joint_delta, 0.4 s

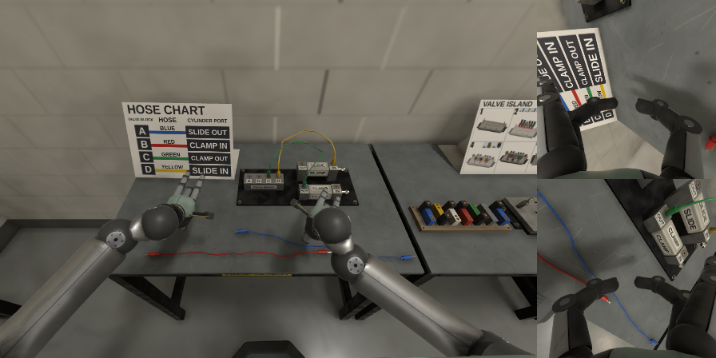R joints 8 31 -46 126 30 -90 58, 491 -152 105, 54 -5 -84, 68 -57 47, 20, tips 0 -19 129, 23 102 129, 0 18 131, -23 101 131. L joints 5 41 -23 122 -32 -68 63, 554 238 116, 69 3 -72, -71 20 -67, 23, tips 0 21 129, 23 -100 131, 0 -19 131, -23 -102 130. Torso joints 847. Base. Camera 132 -1 721, 66 -2 -75, -3 -100 0

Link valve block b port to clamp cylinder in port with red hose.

R511497499489452425424499t500500500i500499500m500500501r500503498 L447296713485232343487501t500499500i500497498m500500500r500500500 B500500500
